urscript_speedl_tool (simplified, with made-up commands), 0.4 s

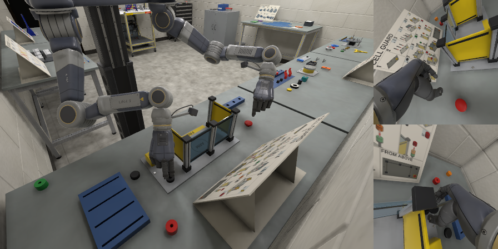R -60 486 372, -1 100 0, 6 0 -100, 42, tips 15 18 124, 24 75 125, 6 75 126, -10 42 59, -22 41 53. L 301 434 639, 0 100 0, 34 0 94, 17, tips 15 -25 124, 15 -69 125, 6 -44 74, -10 -40 66, -21 -39 60. Base. Camera 568, 0 63 78, 100 0 0

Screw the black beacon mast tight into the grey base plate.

right: speedl(in_tool([0.001, 0.000, 0.001, 0.01, 0.00, -1.97]), a=5)
right: rq_move(140)
right: set_thumb([0.000, 0.000, 0.000])
right: set_index([0.000, 0.000, 0.000])
right: set_middle([0.000, 0.000, 0.000])
right: set_ring([0.000, -0.002, 0.013])
right: set_little([0.001, -0.003, 0.011])
left: speedl(in_tool([0.001, -0.001, -0.001, 0.00, 0.00, 0.00]), a=5)
left: rq_move(212)
left: set_thumb([0.000, 0.000, 0.000])
left: set_index([0.000, 0.000, 0.000])
left: set_middle([0.000, 0.000, 0.000])
left: set_ring([0.000, 0.000, 0.000])
left: set_little([0.000, 0.000, 0.000])
set_base([0.000, 0.000, 0.000])
